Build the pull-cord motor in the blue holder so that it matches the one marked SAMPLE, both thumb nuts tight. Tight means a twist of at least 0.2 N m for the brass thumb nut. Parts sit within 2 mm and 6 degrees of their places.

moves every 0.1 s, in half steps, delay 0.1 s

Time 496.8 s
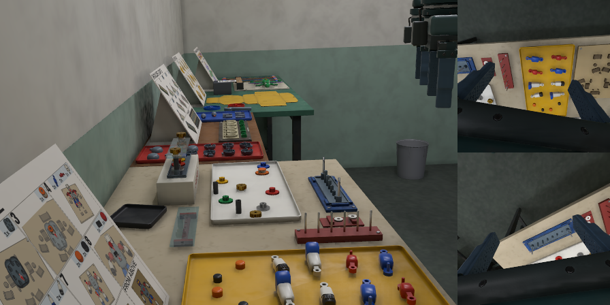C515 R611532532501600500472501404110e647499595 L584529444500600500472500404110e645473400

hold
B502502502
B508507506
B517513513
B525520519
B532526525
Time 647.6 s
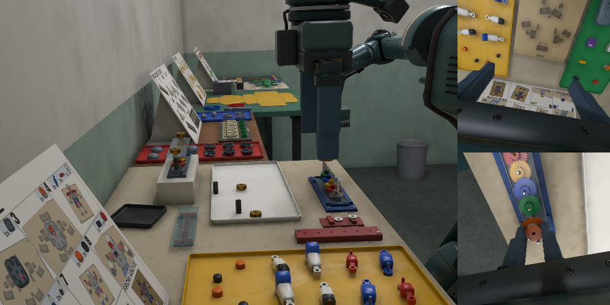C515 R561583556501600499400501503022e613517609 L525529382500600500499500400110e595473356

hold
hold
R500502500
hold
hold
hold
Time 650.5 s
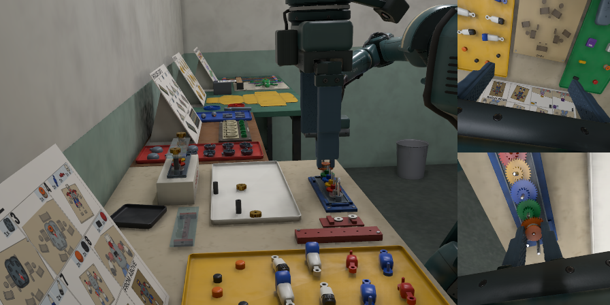C515 R561588556501600499400501503022e612518609 L525529382500600500499500400110e595473356

R498506499
R500506500
R500506500
R500504500
R500500500
hold
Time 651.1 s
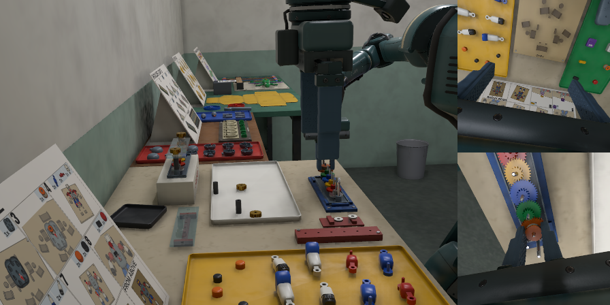C515 R561590556501600499400501503022e611519609 L525529382500600500499500400110e595473356

hold
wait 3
R500500500500500500515
R498500499500500500510
hold
R500500500
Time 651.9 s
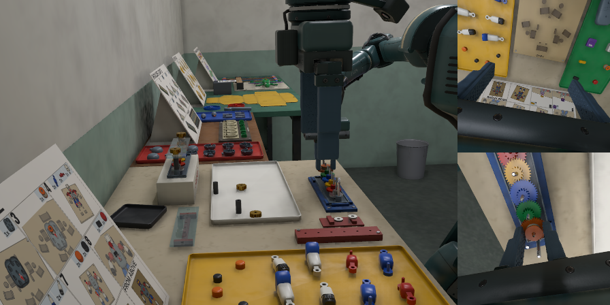C515 R561590555501600499400501503031e611519609 L525529382500600500499500400110e595473356

hold
hold
R500488500500500500490
R500474500
R500456500
R496444500
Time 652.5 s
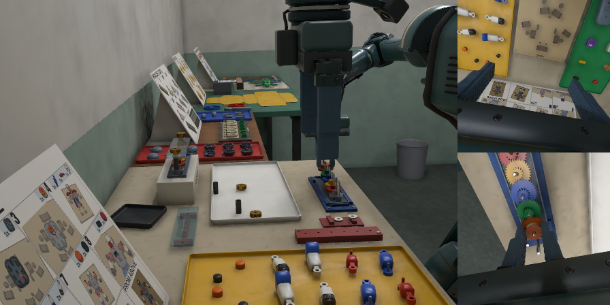C515 R561587555501600499400501503023e612518609 L525529382500600500499500400110e595473356

R473444498
R446456494
R426478490
R418496491
R416504490
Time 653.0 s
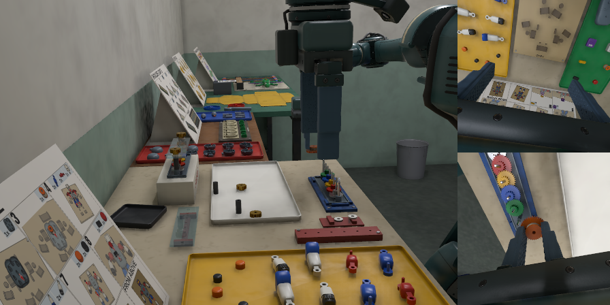C515 R551575554501600499400501503023e604520608 L525529382500600500499500400110e595473356

R416506490500498500500
R413506491
R415504492501498503500
R418504491501496503500
R418504491e439506463
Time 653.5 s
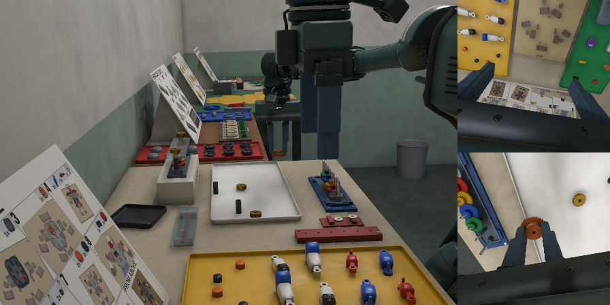C515 R528576552501600499400501502023e585528599 L525529382500600500499500400110e595473356

R417506493500498500500
R415506492
R414506490501498503500
R416506490501498503500
R419514492
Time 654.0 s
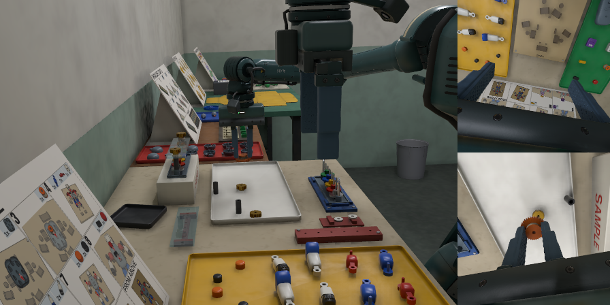C515 R505578549501600499400501500023e569530587 L525529382500600500499500400110e595473356

R426528492499498502500
R450548495
R478562500
R495560502
R499548502502500501500
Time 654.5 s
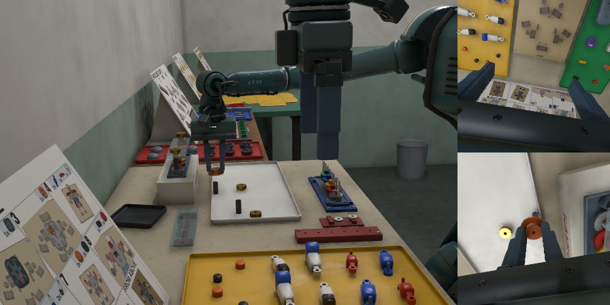C515 R490587547501600499400501499023e559532575 L525529382500600500499500400110e595473356

R500532500
R501522498
R500526500
R500528500
hold
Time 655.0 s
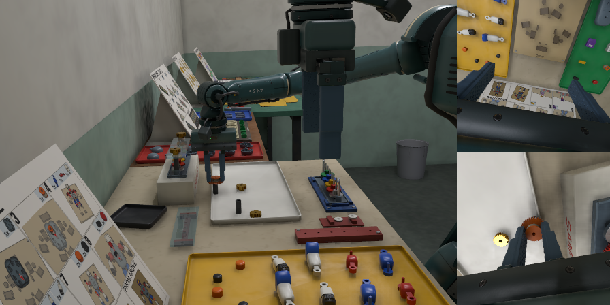C515 R489592547500600500400500499022e559534574 L525529382500600500499500400110e595473356

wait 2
R503524499498500499490
R503520499498500499490
R501516498498500499490
R501512498
R501506498
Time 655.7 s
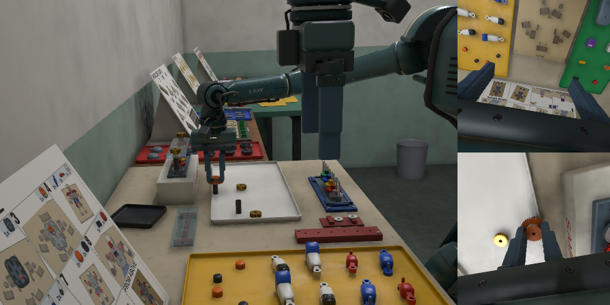C515 R489592547500600500400500499022e559534574 L525529382500600500499500400110e595473356

R503502499
R503496499
R501488498
R500476500
R500474500
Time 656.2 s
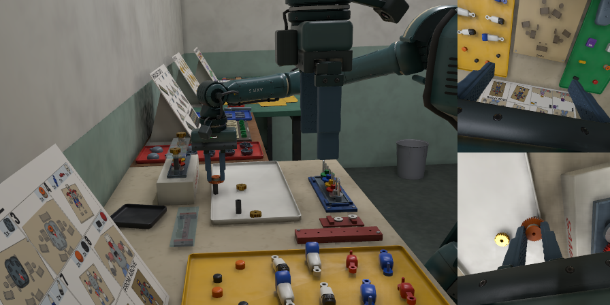C515 R490591547501600499400501498021e560534575 L525529382500600500499500400110e595473356

R500484500
hold
hold
hold
R500488500
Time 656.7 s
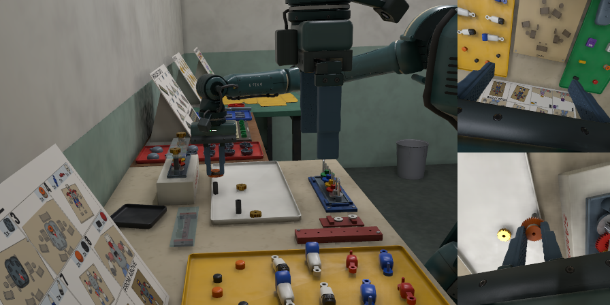C515 R490587547501600499400501499021e559532575 L525529382500600500499500400110e595473356

R501474503
R501458503
R504448500
R523444501
R545448505
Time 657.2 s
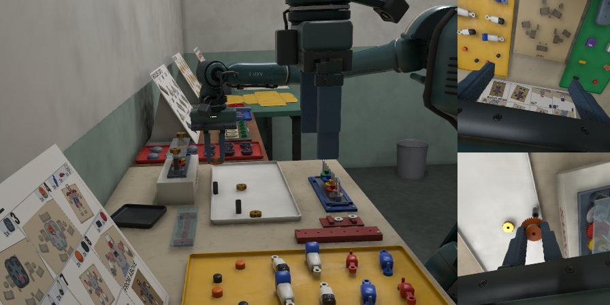C515 R490577547500600499400500499021e559529577 L525529382500600500499500400110e595473356

R564466508
R574486508
R581500508
R582502509
R581502508
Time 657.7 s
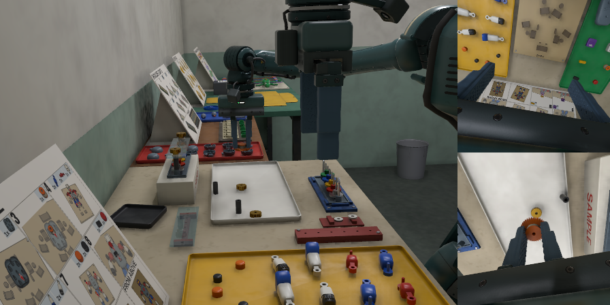C515 R509571549500600499400500498021e570527589 L525529382500600500499500400110e595473356

R581504508
R581504508
R581502508
R581502506
R581504508
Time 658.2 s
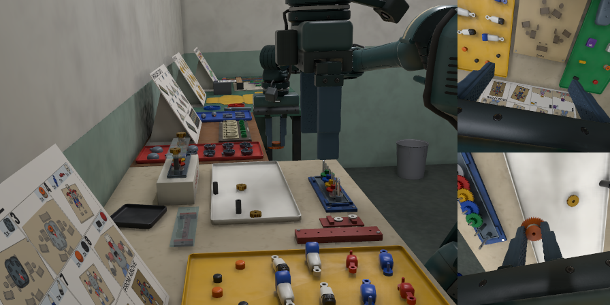C515 R531572552500600499400500498021e586526600 L525529382500600500499500400110e595473356

R581506508
R578504509
R576502509
R572502509
R558500506
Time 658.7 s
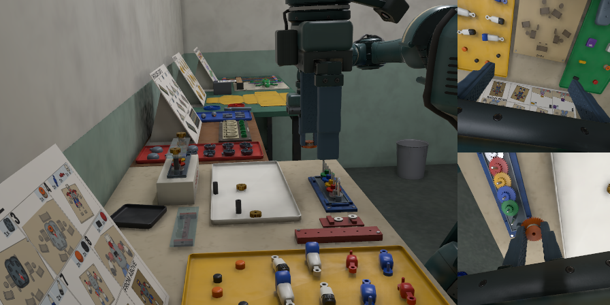C515 R552573554500600499400500499021e603521607 L525529382500600500499500400110e595473356

R543500504
R526500504
R516502504
R508500501
R504500501
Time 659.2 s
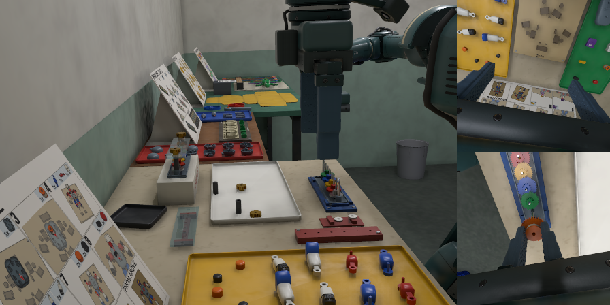C515 R561573556501600499400501499021e613516609 L525529382500600500499500400110e595473356

hold
R502500501
hold
hold
hold
R499506502
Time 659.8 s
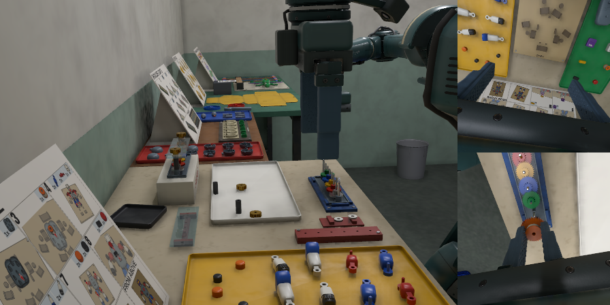C515 R561573556501600499400501499021e614515609 L525529382500600500499500400110e595473356

R497512501
R498520499500498500500
R498526499500496500500
R500530500500496500500
R499532502500496500500
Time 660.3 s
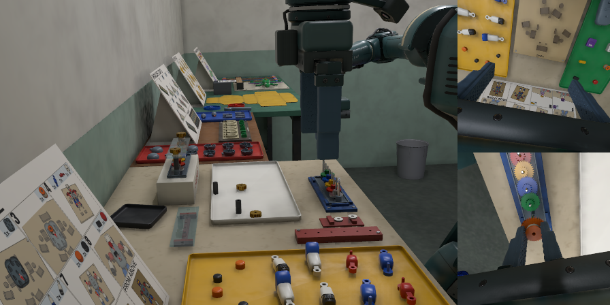C515 R561578556501600499400501497021e613516609 L525529382500600500499500400110e595473356

R499526502
R502520501
R500512500
R500508500
hold
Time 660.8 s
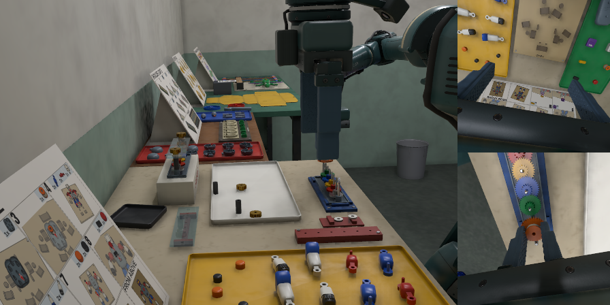C515 R561583556501600499400501495021e613517609 L525529382500600500499500400110e595473356

R501502498
hold
hold
R502500501
hold
hold
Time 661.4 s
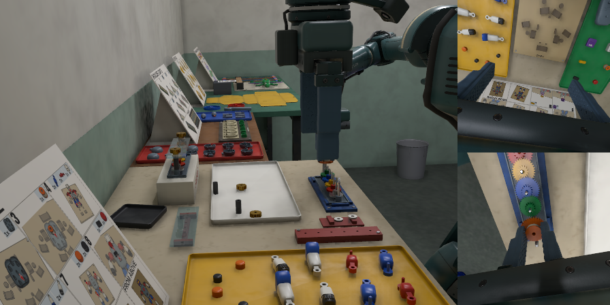C515 R561584556501600499400501495021e613518609 L525529382500600500499500400110e595473356

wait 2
R498502499
R498504499
R500504500
hold
R501502498
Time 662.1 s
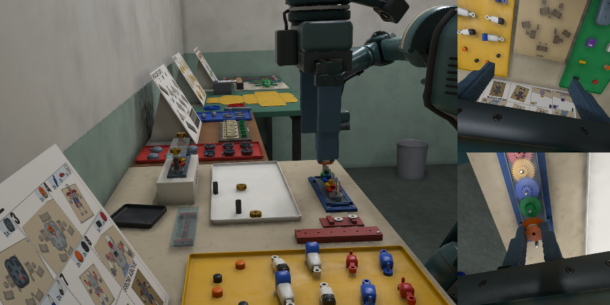C515 R561584556501600499400501495021e612518609 L525529382500600500499500400110e595473356

R501504498
hold
R500502500
R500504500
R500504500
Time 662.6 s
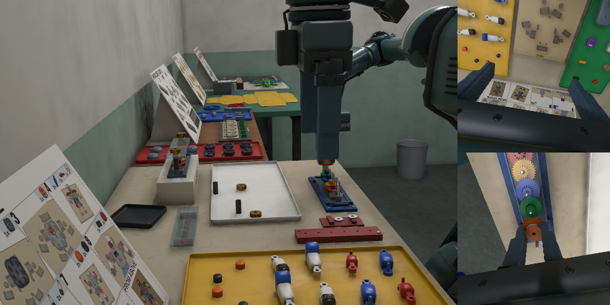C515 R561585556501600499400501495021e612518609 L525529382500600500499500400110e595473356

R498506499
R500506500
R500508500
R500508500
R500506500
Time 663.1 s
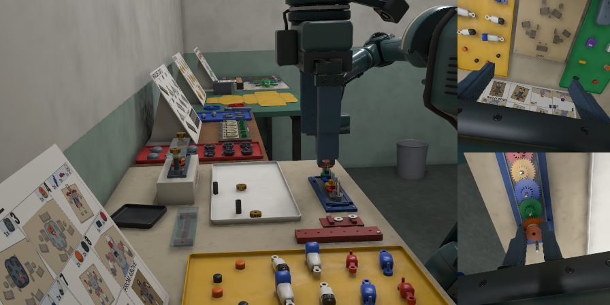C515 R561587555501600499400501495021e612518609 L525529382500600500499500400110e595473356

R500506500
R502506501
R500504500
R500504500
R500506500
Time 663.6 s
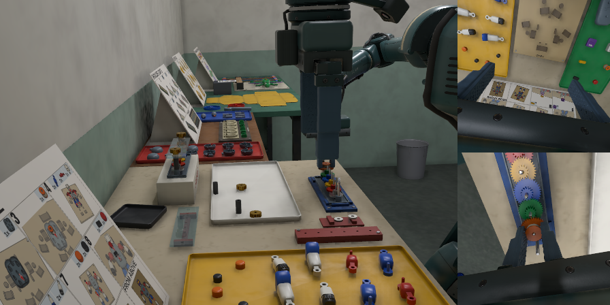C515 R561588556501600499400501495021e612519609 L525529382500600500499500400110e595473356

R500506500
R500504500
R500504500
R500504500
R500506500
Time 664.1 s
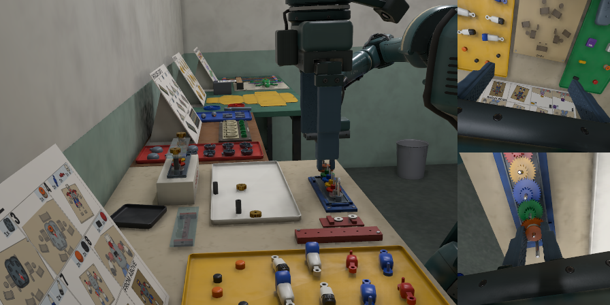C515 R561590556501600499400501495021e612519609 L525529382500600500499500400110e595473356

R500500500
hold
hold
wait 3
R500500500500500500514
R500500500500500500510
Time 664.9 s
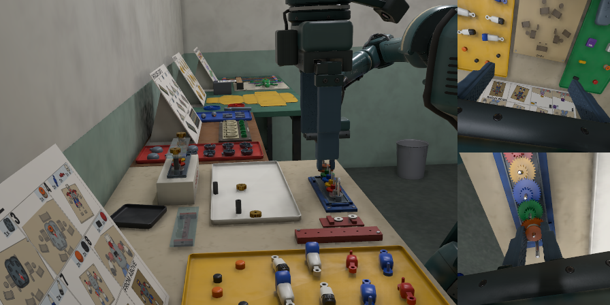C515 R561590556501600499400501495021e612519609 L525529382500600500499500400110e595473356

hold
hold
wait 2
R500488500
R500474500
R500458500
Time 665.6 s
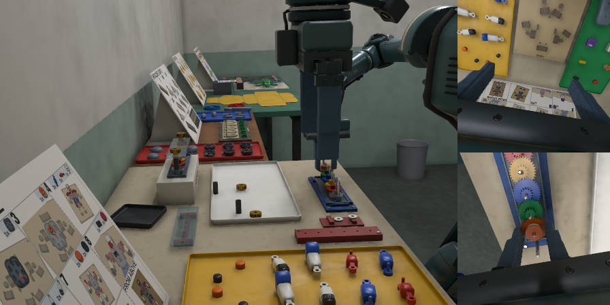C515 R561589556501600499400501495031e612519609 L525529382500600500499500400110e595473356

R496446500
R475446497
R453454494
R435474491
R426494492
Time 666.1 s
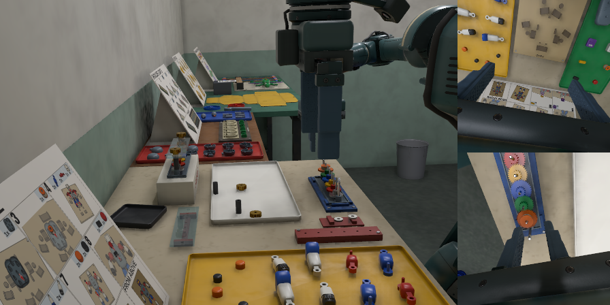C515 R556576555501600499400501495031e609519609 L525529382500600500499500400110e595473356

R421504493
R419504494502502501500
R419502492
R421502493
R421502493499502502500
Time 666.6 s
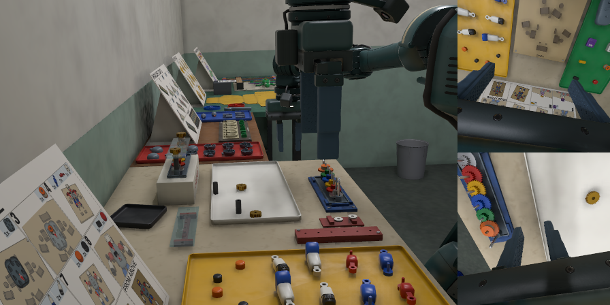C515 R535576553501600500400501496031e591527602 L525529382500600500499500400110e595473356

R421502493
R420502490
R421502488e441500459
R421502488502502501500
R421502488
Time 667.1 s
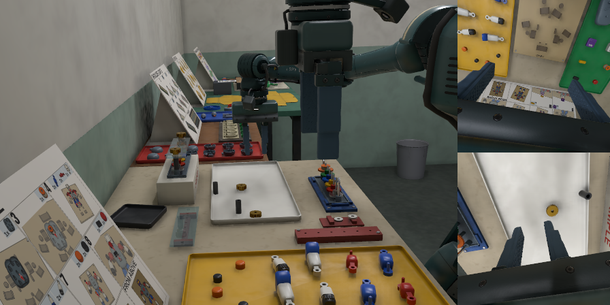C515 R514576550501600499400501497031e575531592 L525529382500600500499500400110e595473356

R422504491499502502500
R422506495
R433518495
R446534494
R471544497
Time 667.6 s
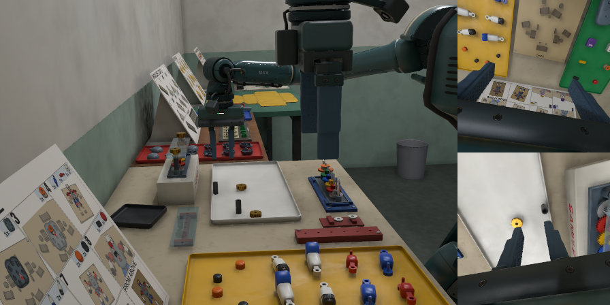C515 R493578547501600499400501499031e561530578 L525529382500600500499500400110e595473356

R492544499
R500532500
R500518500
R500510500
R503506499
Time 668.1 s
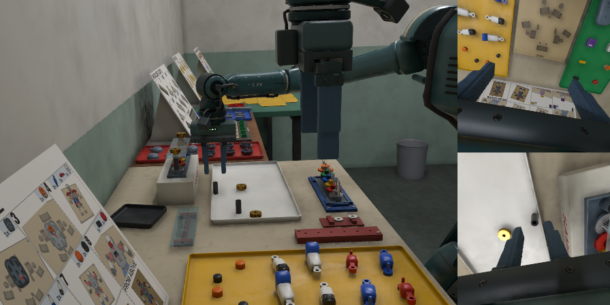C515 R489587547501600499400501499031e559533575 L525529382500600500499500400110e595473356

hold
hold
R499500502
hold
R500500500
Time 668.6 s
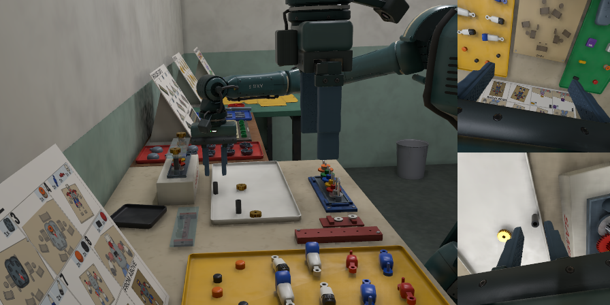C515 R490588547501600499400501499031e560534575 L525529382500600500499500400110e595473356

hold
R500502500500500500490
R498506499
R497510501
R497518501
R499526502
R500528500
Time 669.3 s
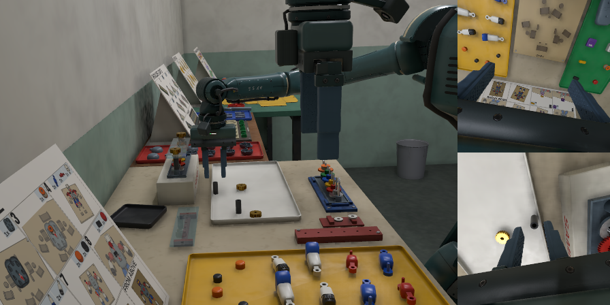C515 R489590547501600499400501499026e560534574 L525529382500600500499500400110e595473356

R500522500
R500514500
R499506502
R499504502
hold
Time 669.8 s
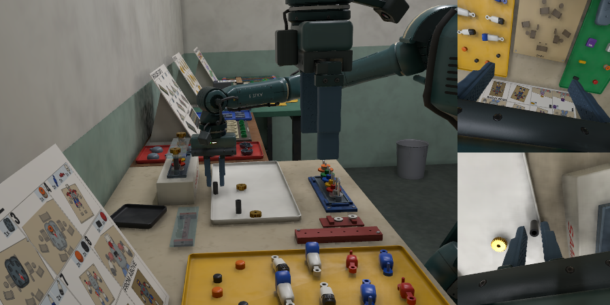C515 R489595547501600499400501499021e560536574 L525529382500600500499500400110e595473356

hold
hold
hold
R500500500500500500478
hold
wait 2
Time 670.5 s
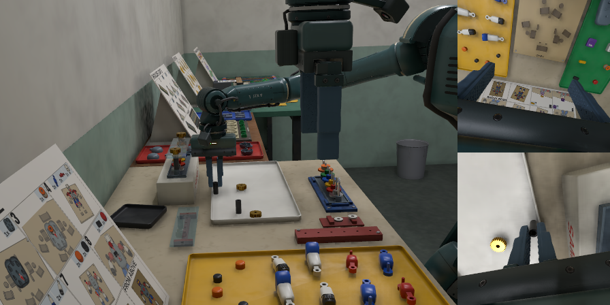C515 R489596547501600499400501499012e560536574 L525529382500600500499500400110e595473356

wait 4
R500490500
R500478500
R498460499
R499448502
R501436503
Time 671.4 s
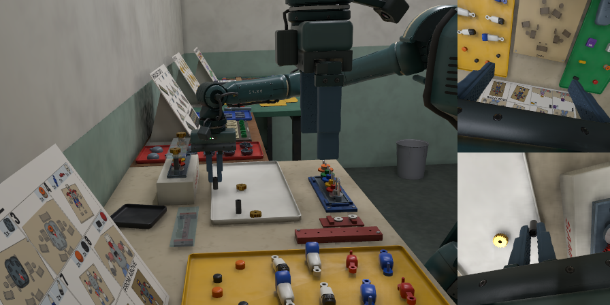C515 R489591547500600499400500499011e560535574 L525529382500600500499500400110e595473356

R506430502
R520432504
R536440506
R555460509
R568482512
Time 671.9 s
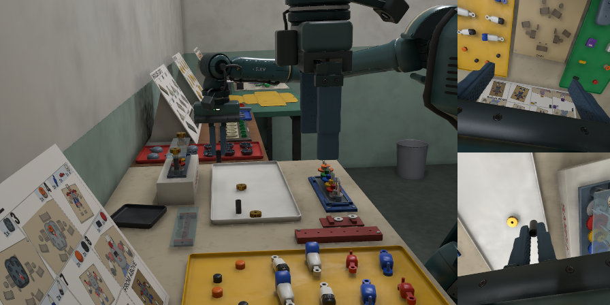C515 R493573548500600499400500499011e561528580 L525529382500600500499500400110e595473356

R574496514
R573498516
R573500516
R576502515
R577502513
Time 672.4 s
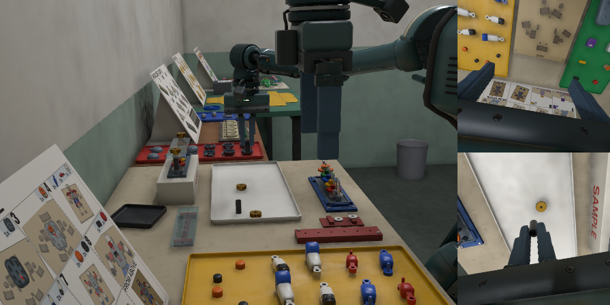C515 R512570552500600499400500499011e575528593 L525529382500600500499500400110e595473356

R577500513
R573500516
R573500516
R573500516
R573502516
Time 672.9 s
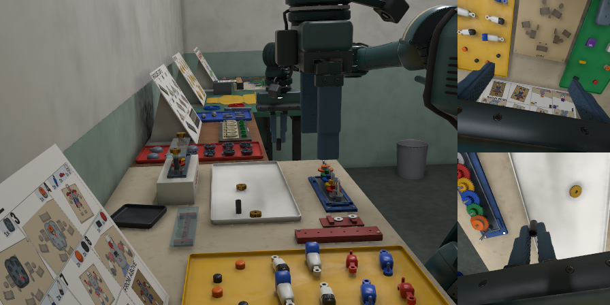C515 R533570556500600499400500499011e591525603 L525529382500600500499500400110e595473356

R572500518
R573500516
R570500515
R565502515
R553506512
